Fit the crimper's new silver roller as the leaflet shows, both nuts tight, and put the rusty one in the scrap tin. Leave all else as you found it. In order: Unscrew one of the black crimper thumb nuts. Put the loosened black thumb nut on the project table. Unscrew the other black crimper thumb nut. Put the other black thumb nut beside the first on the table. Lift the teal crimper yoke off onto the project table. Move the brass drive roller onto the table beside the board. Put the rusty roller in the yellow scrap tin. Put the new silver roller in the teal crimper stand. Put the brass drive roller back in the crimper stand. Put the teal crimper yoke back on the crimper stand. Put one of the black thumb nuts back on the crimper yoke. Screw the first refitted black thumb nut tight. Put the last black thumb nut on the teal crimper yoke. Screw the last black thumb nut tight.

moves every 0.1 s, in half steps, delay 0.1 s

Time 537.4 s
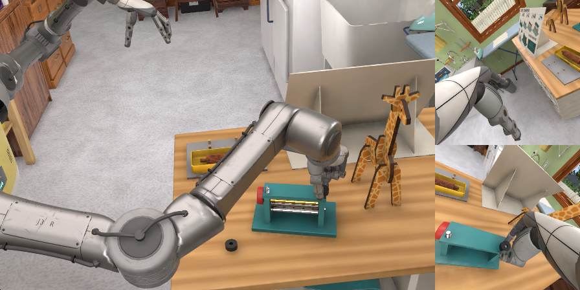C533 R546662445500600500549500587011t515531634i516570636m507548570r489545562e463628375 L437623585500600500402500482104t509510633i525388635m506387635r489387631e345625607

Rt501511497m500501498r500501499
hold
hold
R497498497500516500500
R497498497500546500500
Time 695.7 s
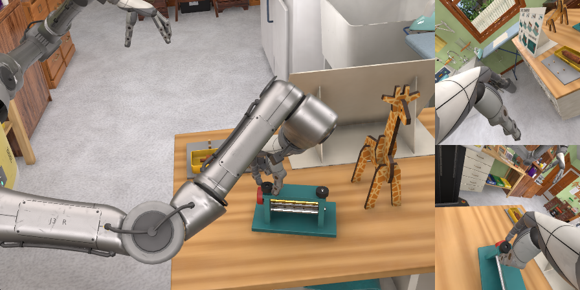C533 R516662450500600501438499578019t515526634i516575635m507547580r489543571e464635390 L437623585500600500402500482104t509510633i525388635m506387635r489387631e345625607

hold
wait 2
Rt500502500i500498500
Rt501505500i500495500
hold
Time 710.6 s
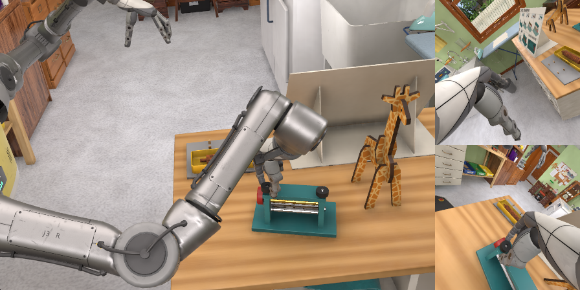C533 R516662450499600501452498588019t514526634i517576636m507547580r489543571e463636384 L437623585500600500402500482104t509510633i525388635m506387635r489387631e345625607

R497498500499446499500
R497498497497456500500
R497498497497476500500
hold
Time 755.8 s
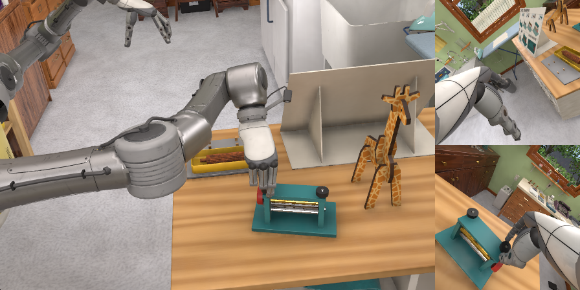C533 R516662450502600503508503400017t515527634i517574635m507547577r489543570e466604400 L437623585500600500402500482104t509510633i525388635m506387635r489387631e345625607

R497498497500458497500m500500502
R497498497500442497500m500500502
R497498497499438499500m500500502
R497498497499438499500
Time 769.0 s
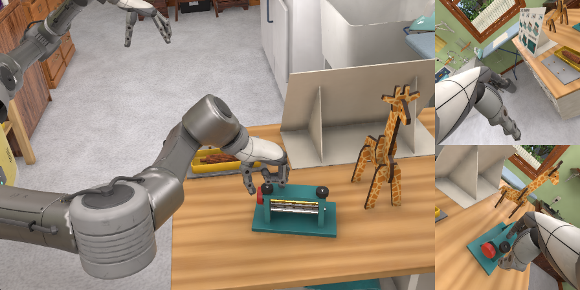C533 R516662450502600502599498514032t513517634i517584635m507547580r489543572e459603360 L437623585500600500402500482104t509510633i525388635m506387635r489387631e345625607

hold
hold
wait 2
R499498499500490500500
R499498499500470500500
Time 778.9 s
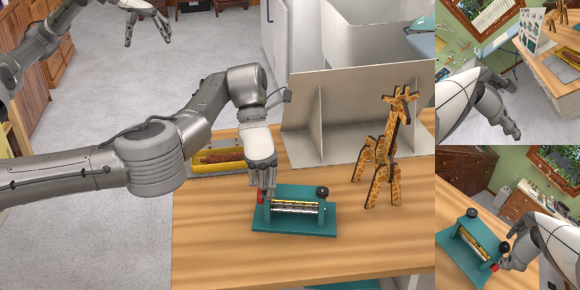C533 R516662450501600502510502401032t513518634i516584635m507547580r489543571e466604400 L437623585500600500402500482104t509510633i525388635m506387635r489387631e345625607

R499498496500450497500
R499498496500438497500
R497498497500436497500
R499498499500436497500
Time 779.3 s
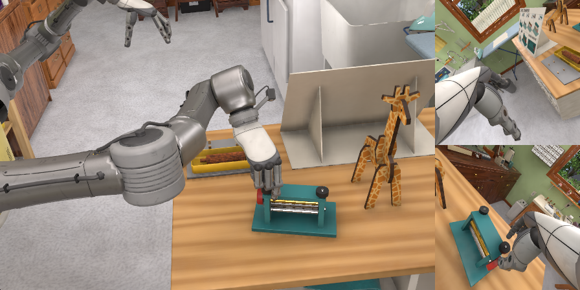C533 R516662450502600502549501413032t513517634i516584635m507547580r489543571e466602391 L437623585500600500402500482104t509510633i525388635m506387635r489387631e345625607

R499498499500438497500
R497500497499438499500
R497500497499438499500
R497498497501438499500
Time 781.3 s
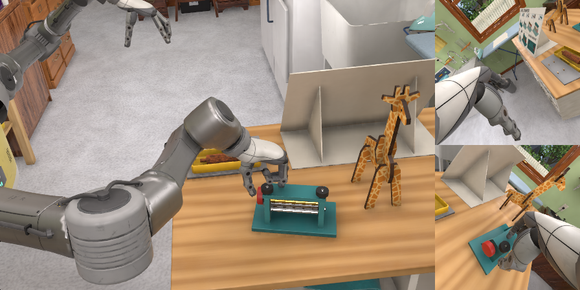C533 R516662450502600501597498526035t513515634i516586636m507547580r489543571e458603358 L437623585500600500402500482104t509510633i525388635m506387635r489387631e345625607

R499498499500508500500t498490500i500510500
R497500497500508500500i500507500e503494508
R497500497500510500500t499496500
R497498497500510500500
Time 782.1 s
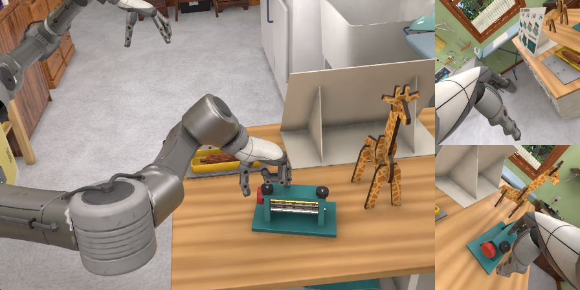C533 R516662450502600501599498514050t511505634i516597636m507547580r489543571e459602361 L437623585500600500402500482104t509510633i525388635m506387635r489387631e345625607

hold
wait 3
R497500497500490500500
R497500497500468500500
R499498496499452499500
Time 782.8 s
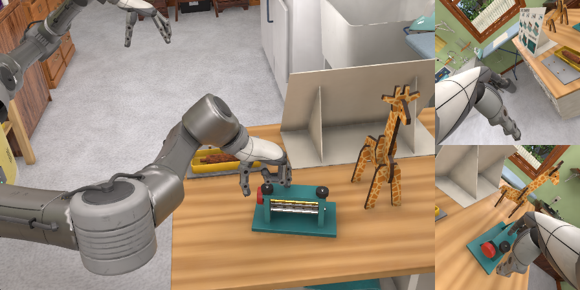C533 R516662450502600501598498520050t511505634i516597636m507547580r489543571e458603359 L437623585500600500402500482104t509510633i525388635m506387635r489387631e345625607

R500498497500446497500
R500498497501446499500
R500498497501446499500
R500498497501446499500
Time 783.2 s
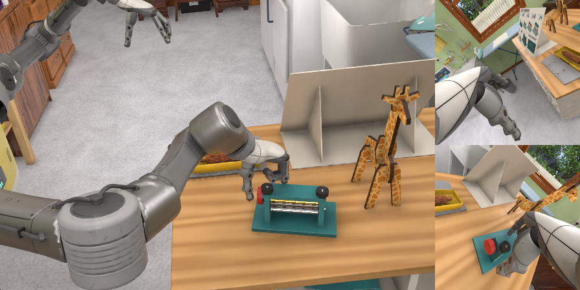C533 R516662450502600501583498555050t511505634i516597636m507547580r489543571e456602354 L437623585500600500402500482104t509510633i525388635m506387635r489387631e345625607

R499498496500446497500
R499496496499446499500
R497498497500448500500
R499496499501450499500
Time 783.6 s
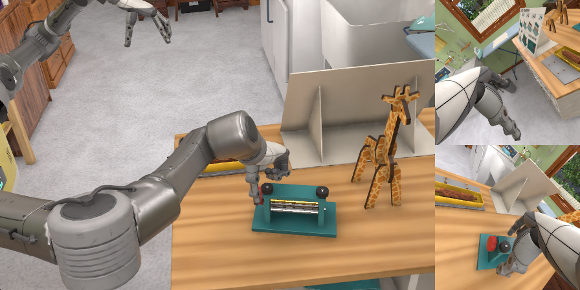C533 R516662450503600501555498583050t511505634i516597636m507547580r489543571e455600353 L437623585500600500402500482104t509510633i525388635m506387635r489387631e345625607

R499496499501452499500
R500498497499454499500
R500498497499452499500
R499498499499448499500
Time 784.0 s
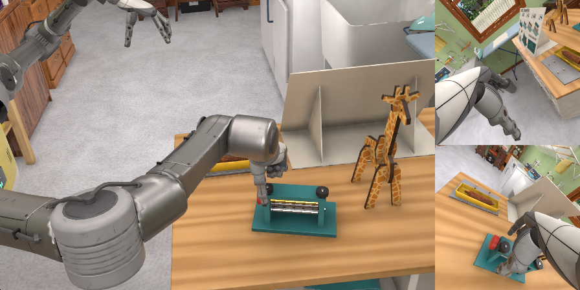C533 R516662450504600502523497597050t511505634i516597636m507547580r489543571e457602356 L437623585500600500402500482104t509510633i525388635m506387635r489387631e345625607

R499498499499446499500
R497500497500462500500
hold
hold
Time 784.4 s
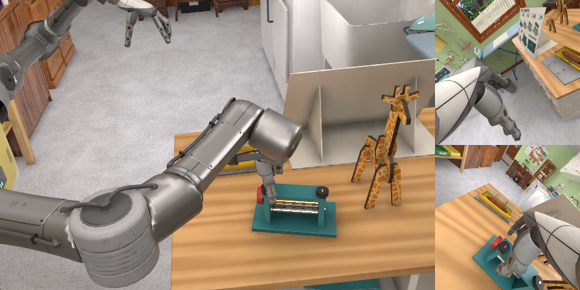C533 R516662450504600504492497600050t511505634i516597636m507547580r489543571e459607360 L437623585500600500402500482104t509510633i525388635m506387635r489387631e345625607

hold
hold
hold
R499498496
hold
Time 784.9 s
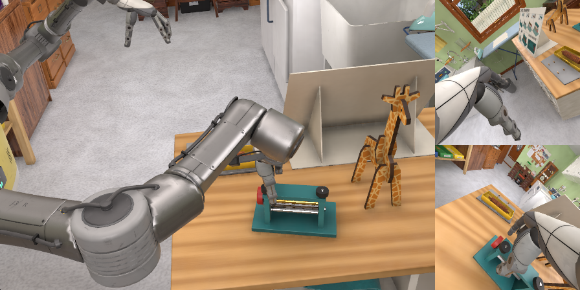C533 R516662450504600503492497600050t511505634i516597636m507547580r489543571e459607360 L437623585500600500402500482104t509510633i525388635m506387635r489387631e345625607

hold
hold
Rt500501500i500498500
Rt501504500i500496500
Ri500496500
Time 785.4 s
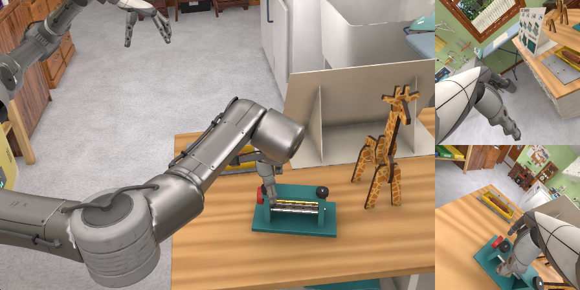C533 R516662450504600503492497600048t511506634i516595636m507547580r489543571e459607360 L437623585500600500402500482104t509510633i525388635m506387635r489387631e345625607

Rt501504500i500496500
Rt501504500i500496500
Ri500496500
Rt501503500i500495500
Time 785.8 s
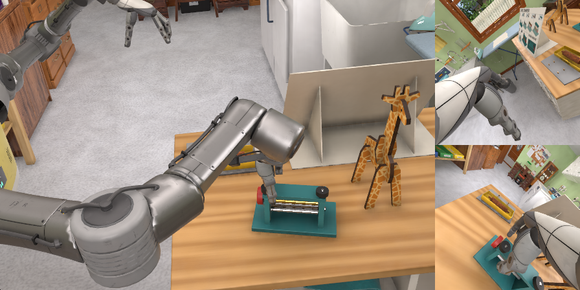C533 R516662450504600503492497600041t512511634i516590636m507547580r489543571e459607360 L437623585500600500402500482104t509510633i525388635m506387635r489387631e345625607

Rt500503500i500495500
Ri500495500
Rt500502500i500495500
Rt500502500i500495500
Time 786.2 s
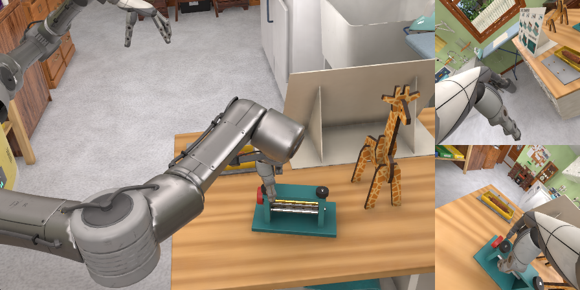C533 R516662450504600503492497600035t513514634i516583636m507547580r489543571e459607360 L437623585500600500402500482104t509510633i525388635m506387635r489387631e345625607

Rt500502500i500495500
Rt500503500i500495500
Rt501503500i500494500
Rt501504500i500494500
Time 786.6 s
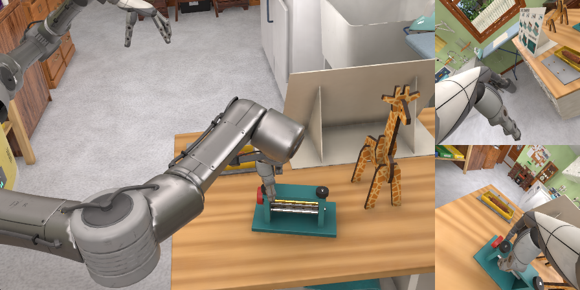C533 R516662450504600503492497600029t513517634i516577636m507547580r489543571e459607360 L437623585500600500402500482104t509510633i525388635m506387635r489387631e345625607

Rt501504500i500494500
Rt501504500i500494500
Rt501505500i500494500
Rt501505500i500499499
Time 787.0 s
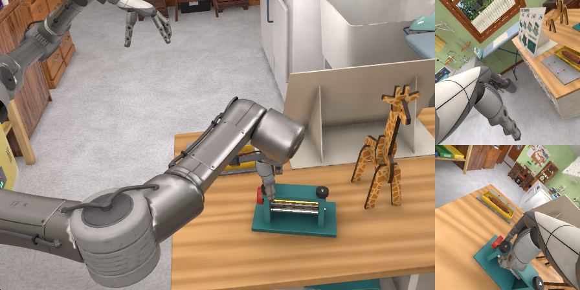C533 R516662450504600503492497600021t514522634i516572636m507547580r489543571e459607360 L437623585500600500402500482104t509510633i525388635m506387635r489387631e345625607

Rt501505500i500500499
Rt501504500
Rt501504500
Rt501504500i499500500
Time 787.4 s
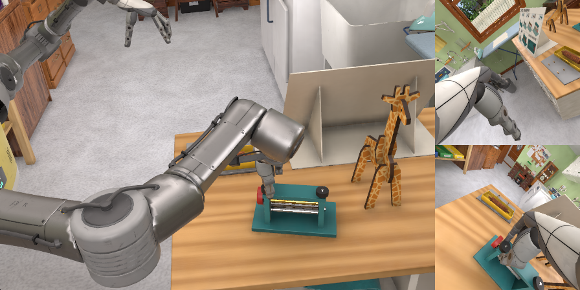C533 R516662450504600503492497600016t515527634i517573635m507547580r489543571e459607360 L437623585500600500402500482104t509510633i525388635m506387635r489387631e345625607

Rt501504500
R499498499t501504500
Rt500504500
Rt500499500
Rt500504499i501494499
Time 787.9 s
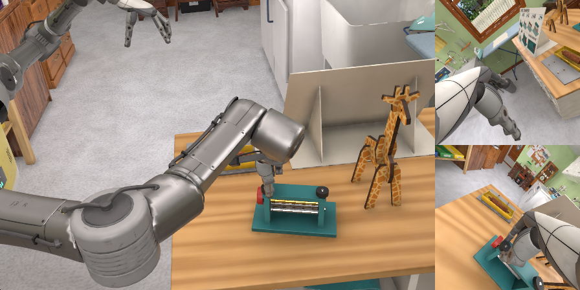C533 R516662450504600503492497600011t515532634i516571635m507547579r489544570e459607360 L437623585500600500402500482104t509510633i525388635m506387635r489387631e345625607

Rt501509497i502489497m500500497r500500497
Rt501514496i502485496
Rt501513496m500500497r500500497
Rt501513497m500500497r500500497
Rt501513497m500500497r500500497
Rt501513497m500500497r500500497
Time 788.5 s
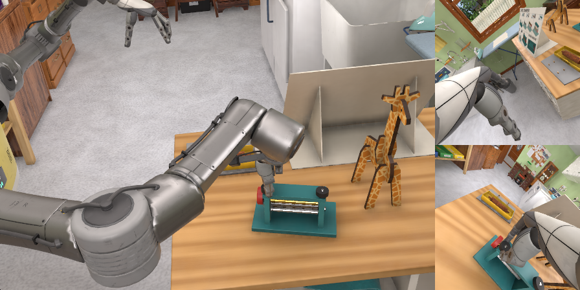C533 R516662450504600503492497600010t516532634i516570635m507547575r489544566e459607360 L437623585500600500402500482104t509510633i525388635m506387635r489387631e345625607

Rt501513496m500500497r500501497
Rt501513496m500500497r500501497
Rt501513496m500500497r500501497
Rt501513497m500500497
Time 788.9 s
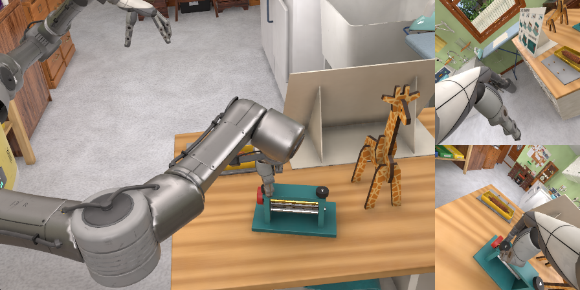C533 R516662450504600503492497600010t516532634i516571635m507548571r489545562e459607360 L437623585500600500402500482104t509510633i525388635m506387635r489387631e345625607

Rt501513497m500500497r500501498
Rt501513497m500501498
Rt501513496r500502499
Rt501513496m500501499
R497498497500502500500t501513496
R497498497500524500500t501512496
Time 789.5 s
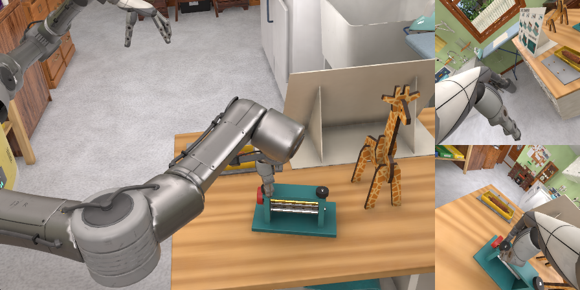C533 R516662450504600503492497600011t516532634i516571635m507549568r489547560e459607360 L437623585500600500402500482104t509510633i525388635m506387635r489387631e345625607

R497498497500550500500t501512496
R497498497501566501500t501512497
R497498497501566501500t501512497
R497498497501560501500t501512497
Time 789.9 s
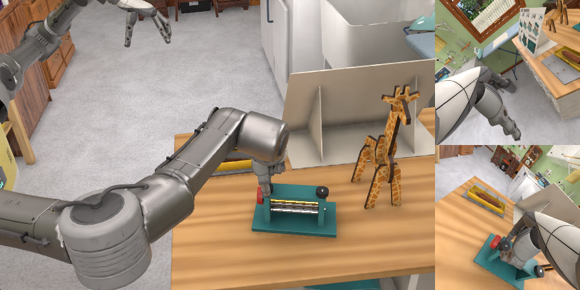C533 R516662450503600501528498596011t516532634i516571635m507549567r489547560e456601354 L437623585500600500402500482104t509510633i525388635m506387635r489387631e345625607

R497498497503556500500t501512497
R499498499503554500500t501512497
R499498499503554500500t501512497
R499498499501562501500t501513496
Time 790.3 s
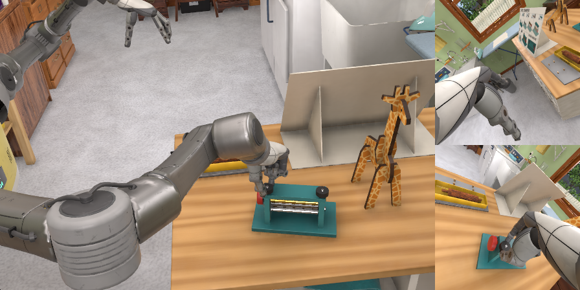C533 R516662450502600501564497577011t516532634i516570635m507549567r489547560e455600353 L437623585500600500402500482104t509510633i525388635m506387635r489387631e345625607

R499500499501572501500t501513496
R499500499501580501500t501513496
R499498499501580501500t501513497
R499498499500578503500t501513497
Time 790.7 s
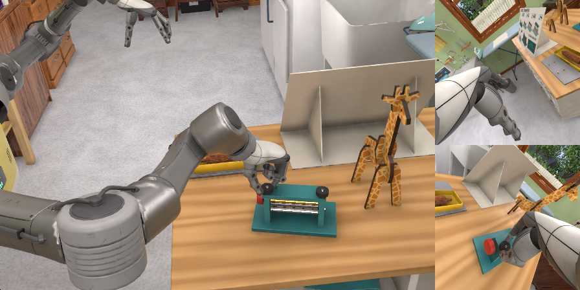C533 R516662450502600502594498534011t516532634i516570635m507549567r489547560e458604358 L437623585500600500402500482104t509510633i525388635m506387635r489387631e345625607

R499498499499578501500t501513497
R499498499499578501500t501513496
R499498499500580503500t501513496
R499498499500582503500t501514496i502488497
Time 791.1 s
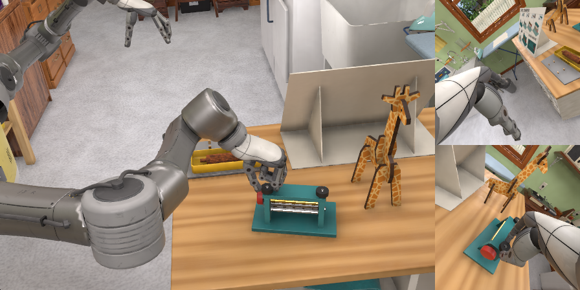C533 R516662450501600502597499477011t515531634i516570635m507549567r489547560e463606371 L437623585500600500402500482104t509510633i525388635m506387635r489387631e345625607

R499498499500582503500t501514496
R497498500499582504500t501514496
R497498500499582504500t501514496
R497500500499578504500t501514496
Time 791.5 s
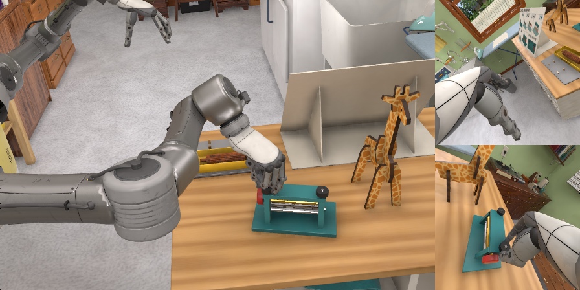C533 R516662450500600503568502426012t515531634i517570635m507549567r489547560e466609386 L437623585500600500402500482104t509510633i525388635m506387635r489387631e345625607

R499498499500574503500t501514496
R497498497500570503500
R496498499500566503500
R496498499500544503500
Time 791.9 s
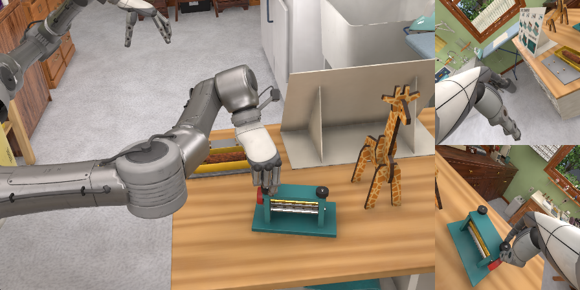C533 R516662450501600503521503402011t515531634i517569635m507549567r489547560e466605398 L437623585499600500402500482104t509510633i525388635m506387635r489387631e345625607

R497498497
hold
R497498497
Rt502511497i501491497
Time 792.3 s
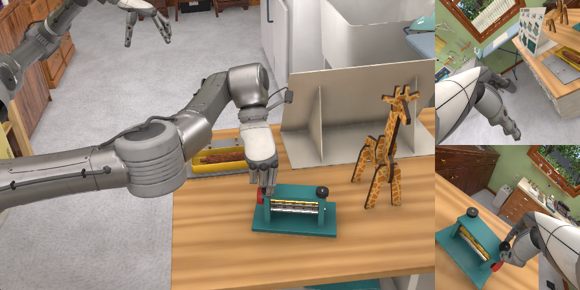C533 R516662450500600503508503400011t515531634i517570635m507549567r489547560e466604400 L437623585500600500402500482104t509510633i525388635m506387635r489387631e345625607

Rt500504499i500496499
Rt500499500i500501500
hold
Rt500499500i500501500
hold
Rt500498500i500502500
Rt499494500i500507500m500499503r500499503
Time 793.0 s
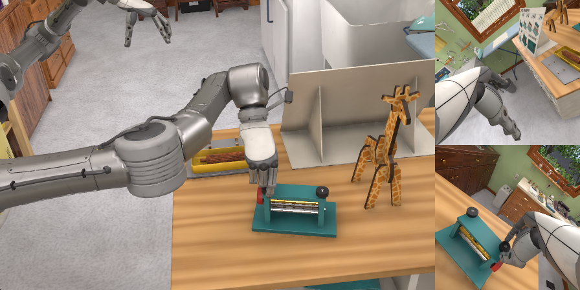C533 R516662450500600503508503400015t515529634i517572635m507549567r489547560e466604400 L437623585500600500402500482104t509510633i525388635m506387635r489387631e345625607

Rt498491500i499510500m500499506r500499505
Rt498489500i499511500m500499506r500499506
Rt498489500i499511500m500500507r500499506
Rt498489500i500511500m500500506r500499505
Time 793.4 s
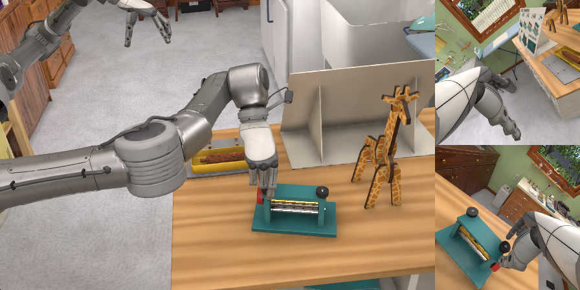C533 R516662450500600503508503400033t513517634i516585635m507547575r489545567e466604400 L437623585500600500402500482104t509510633i525388635m506387635r489387631e345625607

Rt498489500i500511500m500500505r500498504
Rt499491500i500508500
Rm500500502
Rr500500501
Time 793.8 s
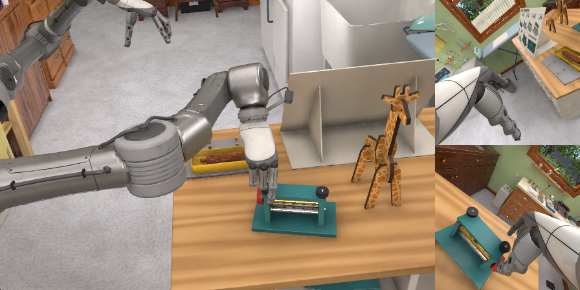C533 R516662450500600503508503400050t511505634i516596635m507547580r489544571e466604400 L437623585500600500402500482104t509510633i525388635m506387635r489387631e345625607

hold
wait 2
R499498496500488500500
R500498497500464497500
R499498496500444497500
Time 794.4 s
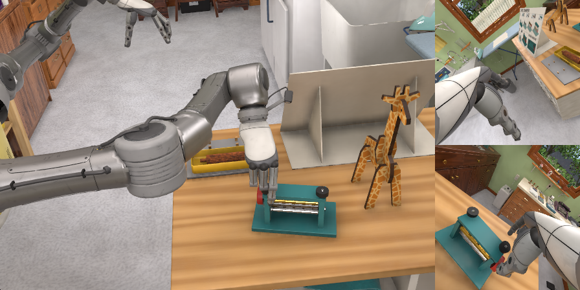C533 R516662450500600503515503401050t511505634i516597635m507547580r489544571e466604398 L437623585500600500402500482104t509510633i525388635m506387635r489387631e345625607

R497498497499438499500
R497498497499438499500
R499498499500438497500
R499498499500436497500
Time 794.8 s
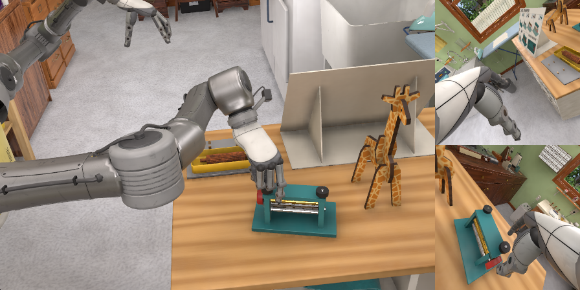C533 R516662450500600502556501417051t511505634i516597635m507547580r489544571e465602388 L437623585500600500402500482104t509510633i525388635m506387635r489387631e345625607

R497500497500436497500
R497500497501438499500
R499498496501438499500
R499498496501438499500
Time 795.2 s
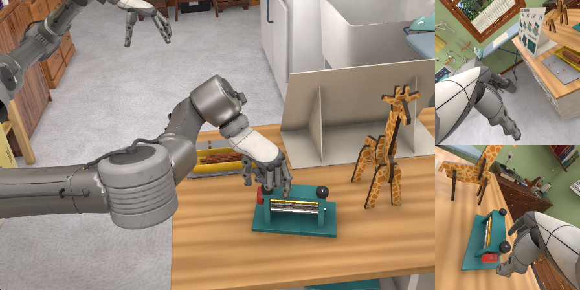C533 R516662450501600501588500452051t511505634i516597635m507547580r489544571e464602376 L437623585500600500402500482104t509510633i525388635m506387635r489387631e345625607

R499498496501436499500
R497498497501436499500
R499498499501438499500
R499498499501438499500
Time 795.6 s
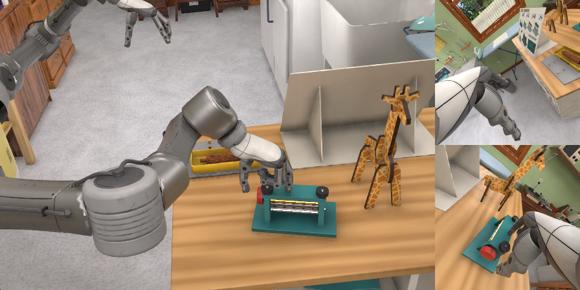C533 R516662450501600500600499497051t511505634i516597635m507547580r489544571e460602364 L437623585500600500402500482104t509510633i525388635m506387635r489387631e345625607

R500500497501438499500
R501498496501438499500
R501498496501438499500
R500498497501436499500
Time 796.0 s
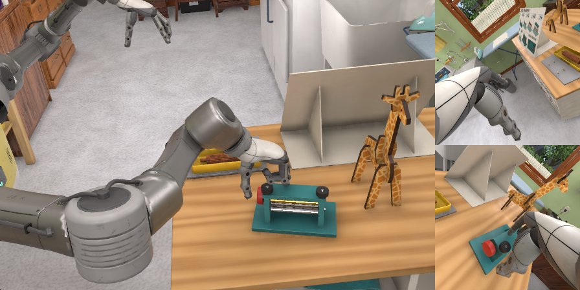C533 R516662450502600500591498541051t511505634i516597635m507547580r489544571e457603356 L437623585500600500402500482104t509510633i525388635m506387635r489387631e345625607

R500498497501438499500
R500496497501438499500
R500496497501440499500
R500498497501446499500
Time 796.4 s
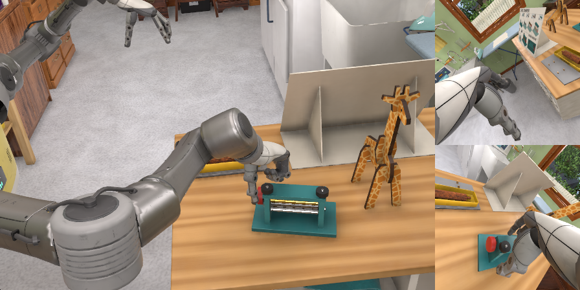C533 R516662450504600501563497578051t511505634i516597635m507547580r489544571e455600353 L437623585500600500402500482104t509510633i525388635m506387635r489387631e345625607

R500498497500450500500
R500496497500452500500
R499496499500450500500
R497498497499444499500
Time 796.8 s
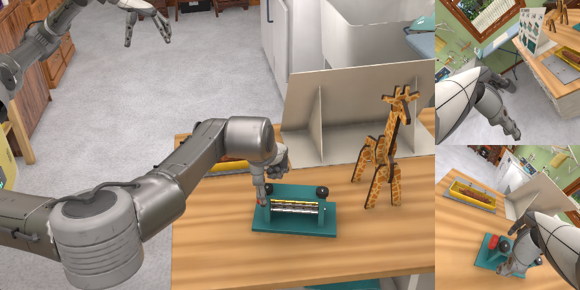C533 R516662450504600502530497595051t511505634i516597635m507547580r489544571e456602355 L437623585500600500402500482104t509510633i525388635m506387635r489387631e345625607

R497500497499438499500
R499498499500450500500
R499498499500474500500
hold
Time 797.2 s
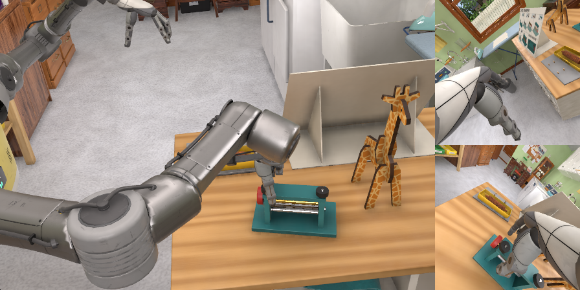C533 R516662450504600503493497600051t511505634i516597635m507547580r489544571e459607360 L437623585500600500402500482104t509510633i525388635m506387635r489387631e345625607

hold
R497500497
hold
hold
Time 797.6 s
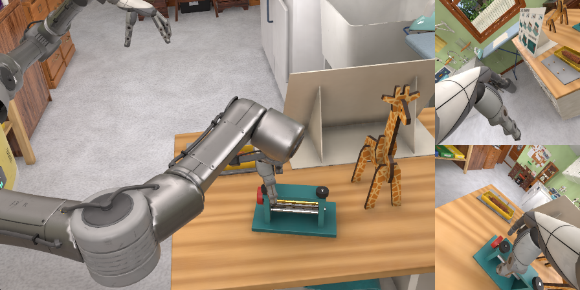C533 R516662450504600503492497600051t511505634i516597635m507547580r489544571e459607360 L437623585500600500402500482104t509510633i525388635m506387635r489387631e345625607

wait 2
Rt500502500i500497500
Rt501504500i500495500
Ri500495500
Rt501504500i500495500
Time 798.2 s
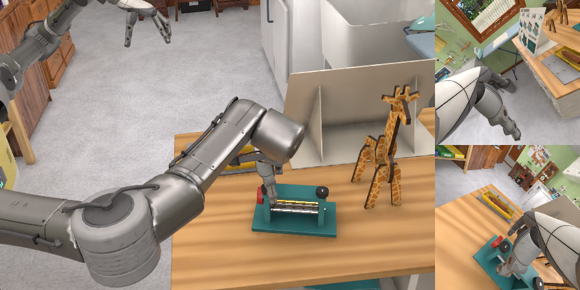C533 R516662450504600503492497600046t512507634i516593635m507547580r489544571e459607360 L437623585500600500402500482104t509510633i525388635m506387635r489387631e345625607

Rt501504500i500495500
Ri500495500
Rt501503500i500495500
Rt500503500i500495500
